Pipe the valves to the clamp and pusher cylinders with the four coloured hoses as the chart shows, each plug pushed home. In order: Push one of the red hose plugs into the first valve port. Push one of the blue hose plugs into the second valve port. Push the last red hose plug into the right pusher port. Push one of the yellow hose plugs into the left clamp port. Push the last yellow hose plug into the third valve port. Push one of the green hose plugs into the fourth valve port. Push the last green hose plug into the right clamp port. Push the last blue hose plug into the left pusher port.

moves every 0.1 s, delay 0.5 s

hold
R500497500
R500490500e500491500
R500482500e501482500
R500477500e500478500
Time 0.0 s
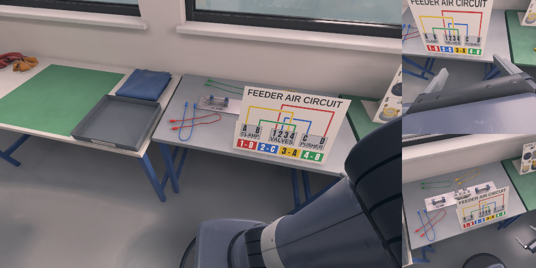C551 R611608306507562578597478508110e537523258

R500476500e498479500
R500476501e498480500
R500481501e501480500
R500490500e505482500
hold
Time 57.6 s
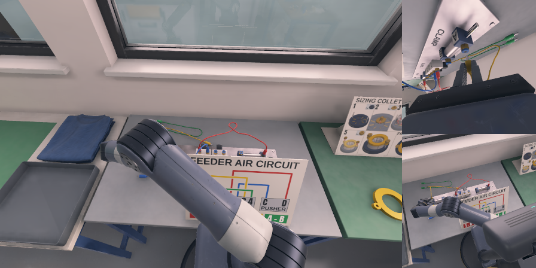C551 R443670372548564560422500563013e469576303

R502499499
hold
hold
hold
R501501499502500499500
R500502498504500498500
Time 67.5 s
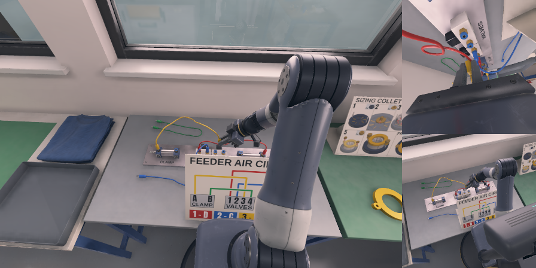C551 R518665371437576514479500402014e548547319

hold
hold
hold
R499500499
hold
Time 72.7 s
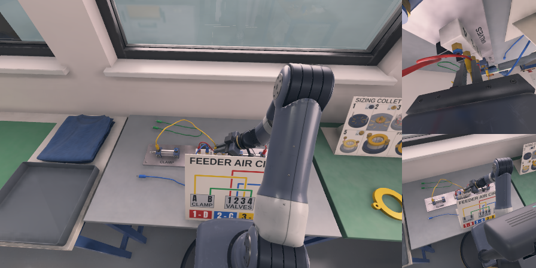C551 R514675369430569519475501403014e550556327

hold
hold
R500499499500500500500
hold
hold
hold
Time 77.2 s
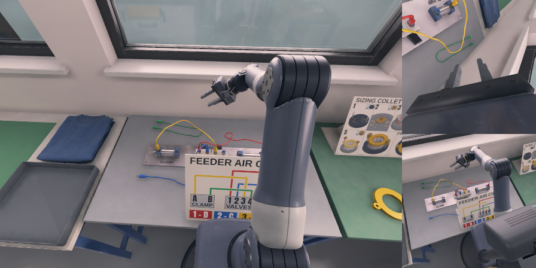C551 R501629404428567519435426516040e540547319

B502556500
B502551500
B502543500
B502531500
B501516500
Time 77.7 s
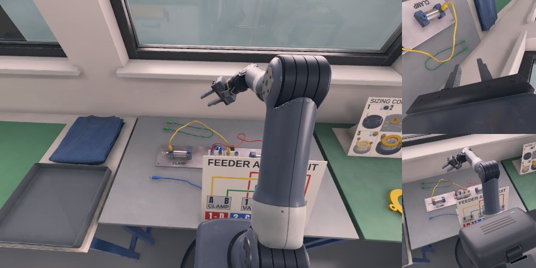C551 R501629404428567519435425516040e537547320

hold
hold
hold
hold
R500499499
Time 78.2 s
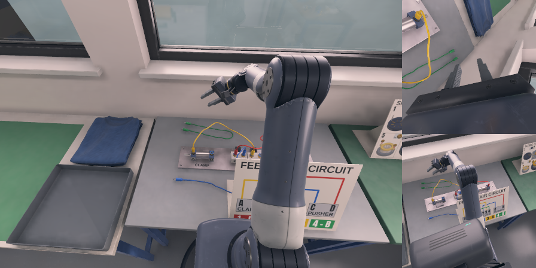C551 R501629404428567519435426516040e541547319

hold
hold
hold
R495499501497504502500
R489500504494509504500
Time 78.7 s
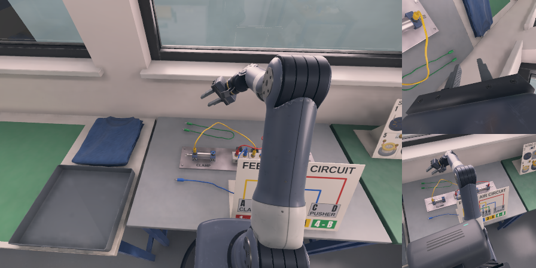C551 R501629404428567519435426516040e540547319

R483501507491515506500
R480502509488519508500
R478503510486520509500
R479504511486520509500
R480505511487519509500
R481508512486520509500
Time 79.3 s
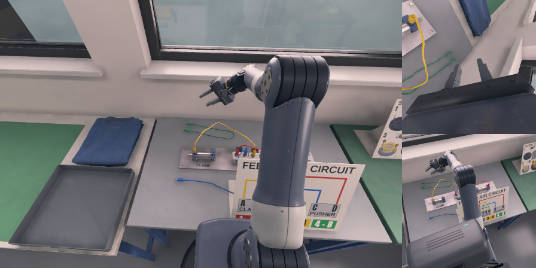C551 R499629405427566520439425524040e540547320

R484513513486519508500
R486518514485519508500
R491525516484518508500
R494532518483516508500
R499538518483513507500
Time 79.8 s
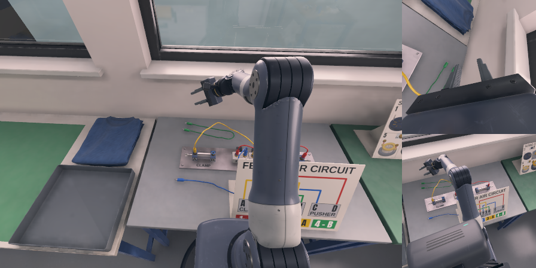C551 R487632411427560531467428561040e534549322

R503543517483511507500
R506546513483508506500
R507546508483506505500
R505547502482505505500
R502546498482505504500
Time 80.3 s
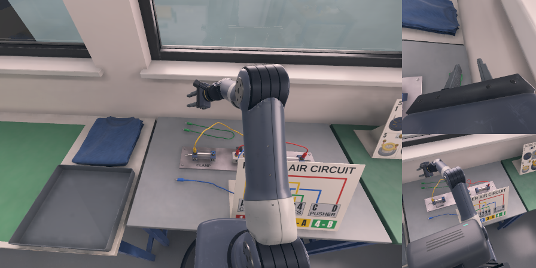C551 R480644420430561538502449586040e529559330

R501536498485504503500
R500524499489503503500
R500511499
hold
R501499499500500500500
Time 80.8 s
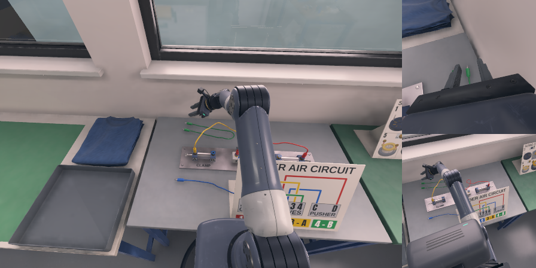C551 R481667426429564528519478596040e530582343

R501499499
hold
hold
hold
hold
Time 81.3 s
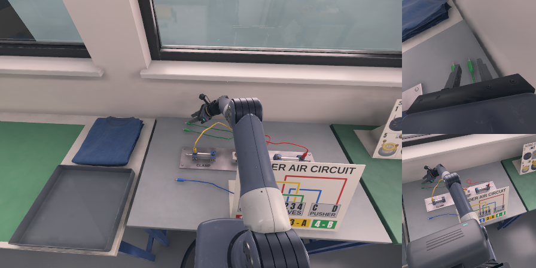C551 R481682426427566519525500597040e530593346

R500499500
hold
R500499499
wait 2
R498506499500499500490
R495514499500499500484
R493518499
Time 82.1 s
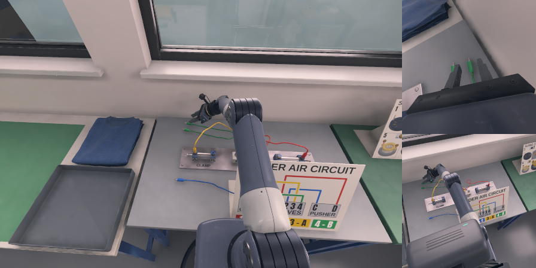C551 R481682426427566519525500597040e530594346

R493516500
R495513500
R497508500
hold
R500500499
R500499499500500501476
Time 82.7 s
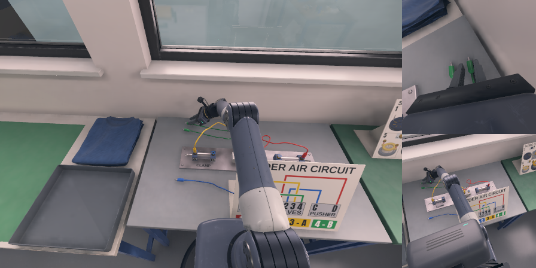C551 R479689426427566518524500597024e529599347

hold
hold
R501499499
hold
hold
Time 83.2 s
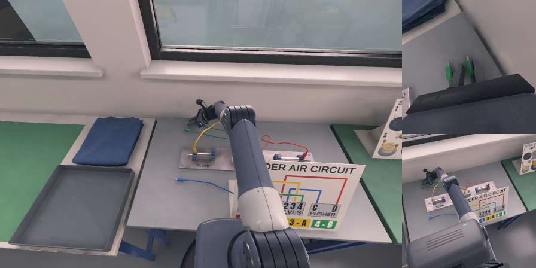C551 R477692426427566518524500597023e528603348

R501490500505497498500
R502480501511495495500
R502470502517492492500
R502464503522490490500
R503461503524490489500
R504462503524490489500
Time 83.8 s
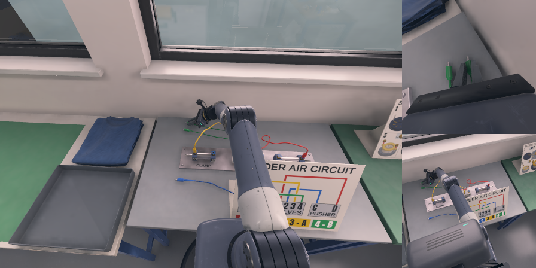C551 R477692426426565518523499597013e528603348

R506463502524489489500
R508463501523488489500
R513460498523488488500
R519460495522487488500
R527460491521486488500
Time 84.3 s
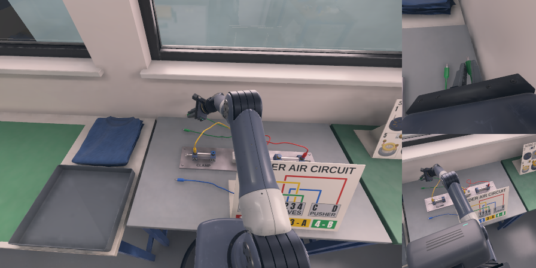C551 R479674429434568532504460592013e527585343

R534462488520485488500
R539465484519483488500
R542471480517482488500
R544478477515483489500
R547482475514483489500
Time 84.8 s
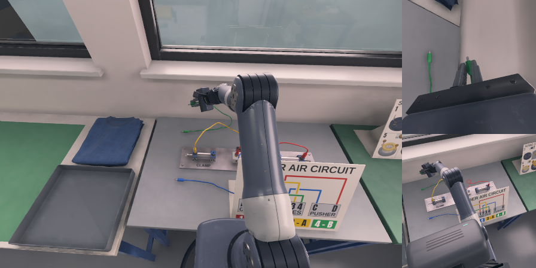C551 R486653428439564546472428563013e529566334

R547487473512483490500
R547491472512482490500
R547495471512482490500
R547498469511483490500
R546501468511483490500
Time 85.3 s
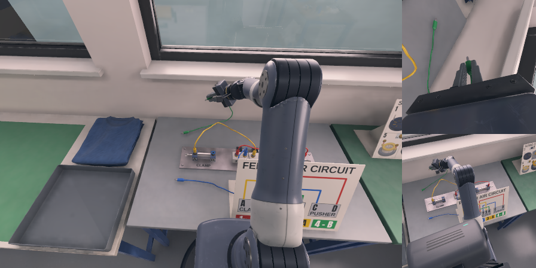C551 R508637419438562548441422524013e540551323

R546504467511483490500
R545507467511482490500
R543510466511482491500
R542513466511482491500
R541517465512481490500
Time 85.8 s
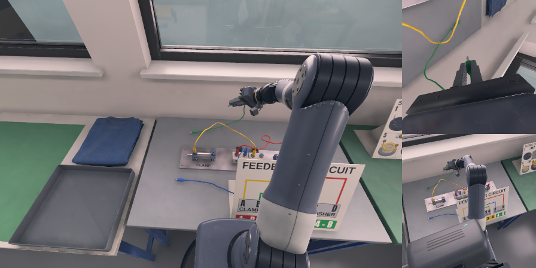C551 R534633403435564542426434485013e553545315

R538523464512480489500
R533528464512479490500
R526533465512478490500
R518539468512477490500
R508543471513476490500
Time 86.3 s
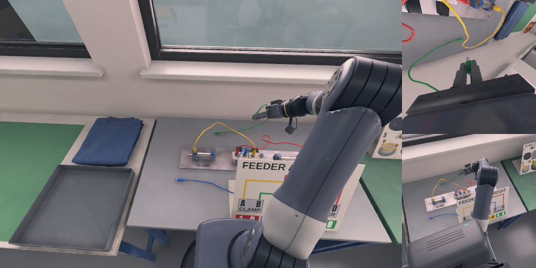C551 R559639385434567534428456447013e565544309

R500542476512477491500
R495531484509482493500
R494521490507487495500
R496513497504493497500
R497508502
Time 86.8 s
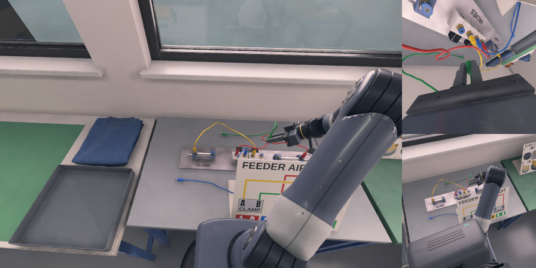C551 R573657367435572523452484414013e576549309

R498503505
R498500506
R499499506
R499499504
hold
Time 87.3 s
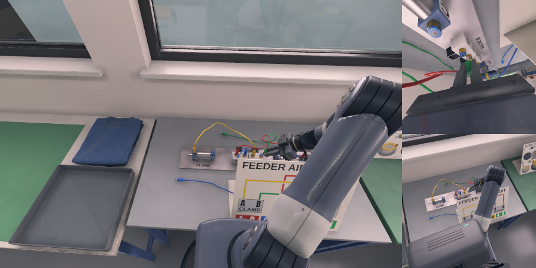C551 R572670361436575517475500403013e580556313

hold
hold
hold
hold
hold
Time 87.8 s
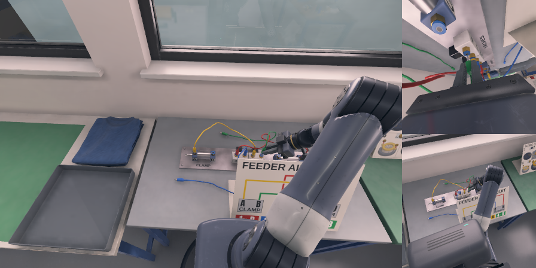C551 R571671364437576516475500403013e579557315

hold
R499500500
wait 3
R501500498
R501500498500500499500
R500502499
R500504499
R500505499
R500505499
R499504500
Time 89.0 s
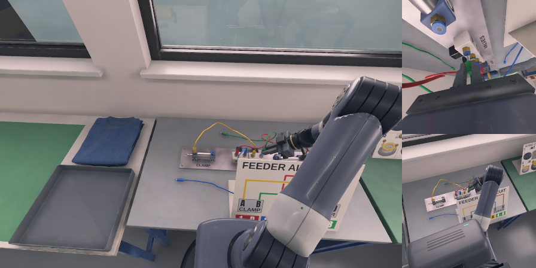C551 R571672364437576517475500403013e579557315

hold
hold
R499506500500500499500
R499511500
R499512500500500498500
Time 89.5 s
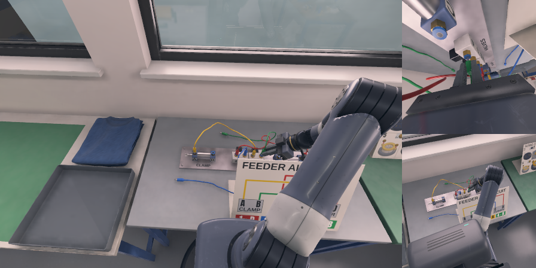C551 R571674364437576516475500403013e580558316

R498512500
hold
hold
R499503500500500500500
R500500500
R500499500500500500500
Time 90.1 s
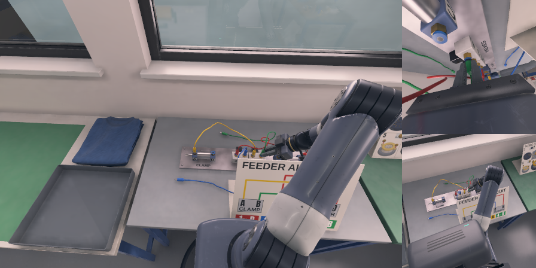C551 R571676364437576516475500403013e581560317

hold
hold
R500499500500500500511
hold
hold
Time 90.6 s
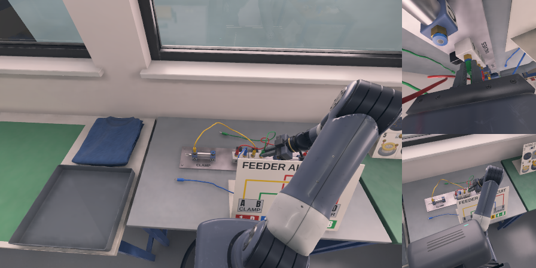C551 R571676364437576517475501403013e581560317

hold
R503494498
R508485496
R510478496497503501500
R508474498491510503500
R502474501486515504500
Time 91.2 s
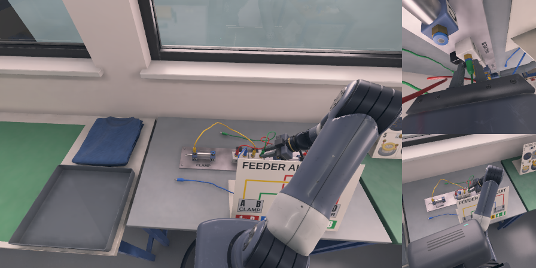C551 R571676364437576516475500403024e581560317

R496475503483518505500
R491476506481519505515
R488476508480520506500
R485476510481520506500
R484476512481520506500
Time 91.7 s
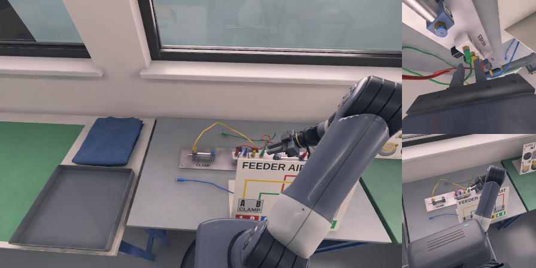C551 R575666363437576516465491407024e580555313

R483478514481519506500
R481479516480520505500
R481481517481520505500
R481484519481520506500
R481487523481520506500
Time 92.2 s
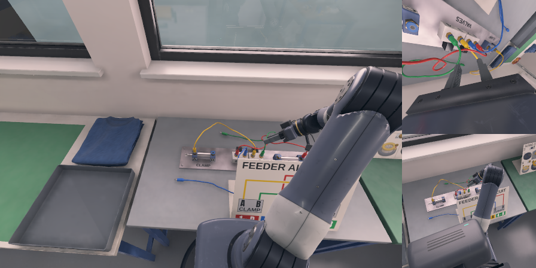C551 R570654367435575513439460431039e574549310

R481490525481520506500
R482494526481520506500
R484498527481519505500
R485502528481520505500
R485507528481520506500
